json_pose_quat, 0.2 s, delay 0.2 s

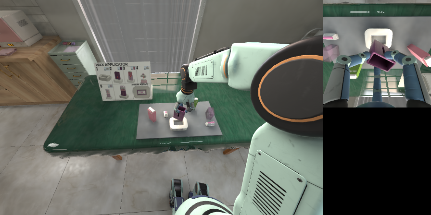R 445 148 948, 0 0 -100, 34 94 0, 38, tips 0 -26 146, 24 14 146, -23 14 146. Base. Camera 49 220 1464, 60 8 -79, 13 -99 0
{"arm": {"position": [0.445, 0.148, 0.948], "rotation": [0.001, 0.171, 0.985, 0.000], "gripper": 0.038, "thumb": [0.000, -0.026, 0.146], "index": [0.024, 0.014, 0.146], "middle": [-0.023, 0.014, 0.146]}, "base": [0.000, 0.000, 0.000]}

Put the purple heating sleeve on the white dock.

{"arm": {"position": [0.435, 0.144, 0.936], "rotation": [0.000, 0.023, 1.000, 0.000], "gripper": 0.023, "thumb": [0.000, -0.012, 0.140], "index": [0.001, 0.005, 0.135], "middle": [0.000, 0.006, 0.136]}}
